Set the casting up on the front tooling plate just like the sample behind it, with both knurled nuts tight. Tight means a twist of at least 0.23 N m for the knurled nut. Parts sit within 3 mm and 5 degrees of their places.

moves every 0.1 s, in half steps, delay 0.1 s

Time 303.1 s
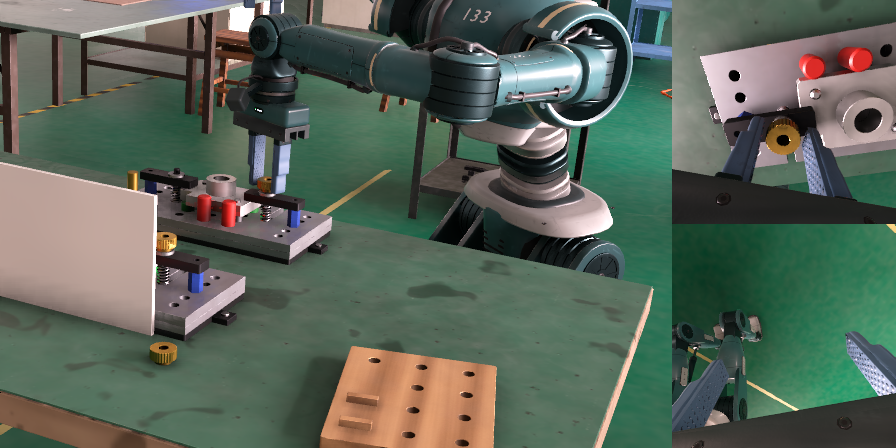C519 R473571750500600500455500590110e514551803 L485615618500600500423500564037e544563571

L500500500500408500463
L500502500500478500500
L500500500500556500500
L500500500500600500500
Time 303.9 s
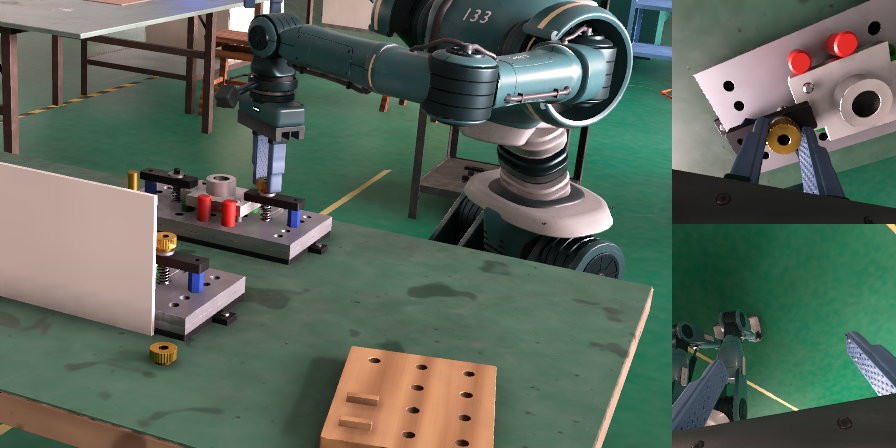C519 R473571750500600500455500590110e514551803 L485615618500600500454500589029e544564571

L499502498500608500500
L499502498498606501500
L499502498498606501500
L499500498498608501500
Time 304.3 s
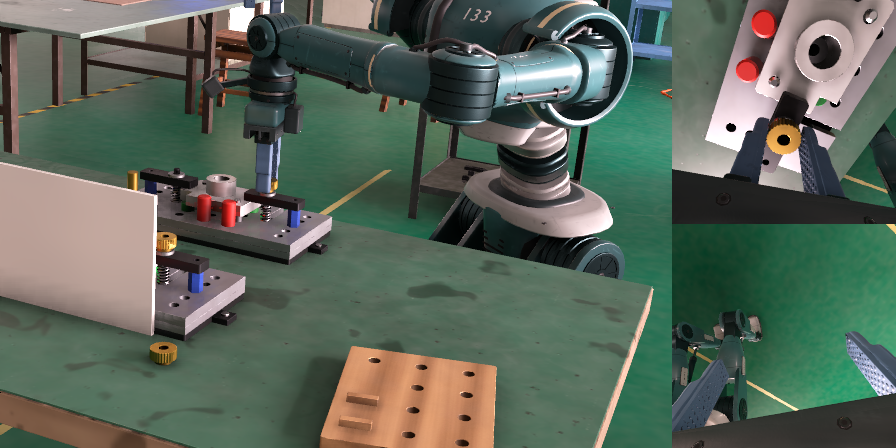C519 R473571750500600500455500590110e514551803 L485615618500600500530500595029e544563571

L501500497499608503500
L501500497499606503500
L499500498498606501500
L499500498498608501500
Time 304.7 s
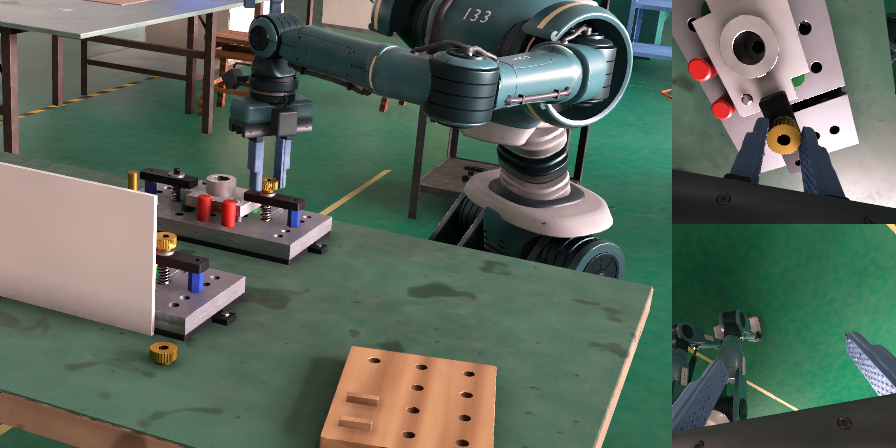C519 R473571750500600500455500590110e514551803 L485615618499600501588500547029e544564571

L499500498500606500500
L499500498500608500500
L499500498498608501500
L500500500498606501500
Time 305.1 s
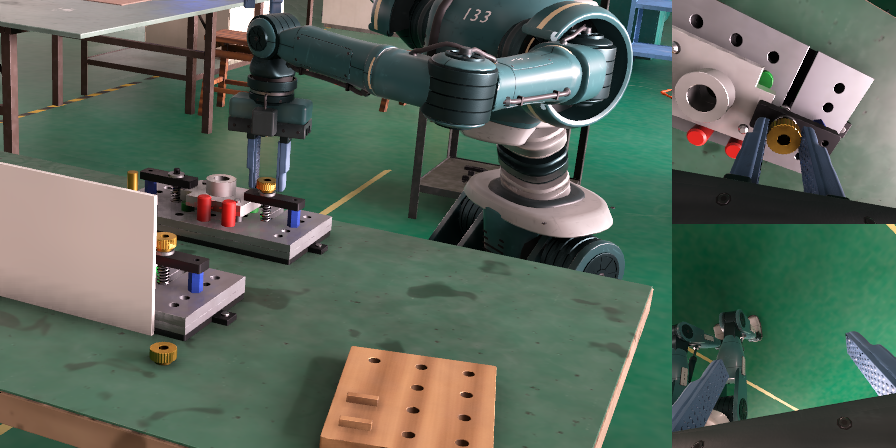C519 R473571750500600500455500590110e514551803 L485615618500600501596500470029e544565571

L500500500500606500500
L500500500500608500500
L500500500500608500500e502494499
L500500500500606500500
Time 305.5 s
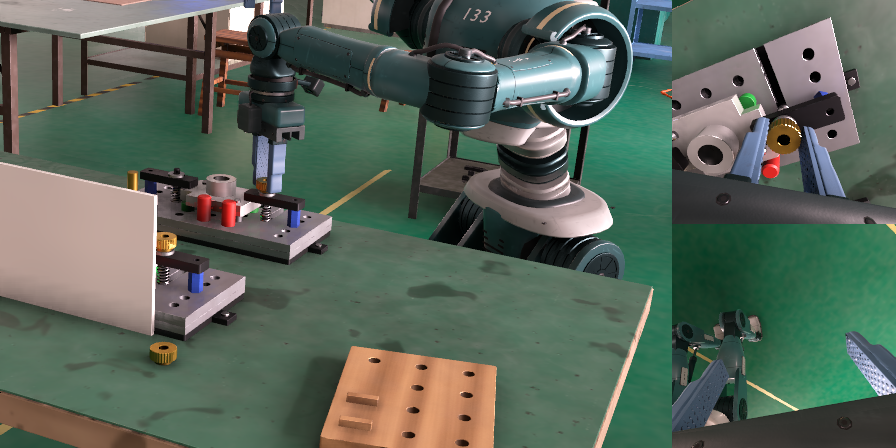C519 R473571750500600500455500590110e514551803 L485615618500600501547501412029e544565571

L500500500500608500500
L500502500500608500500
L499502498498600501500
L499502498498562501500
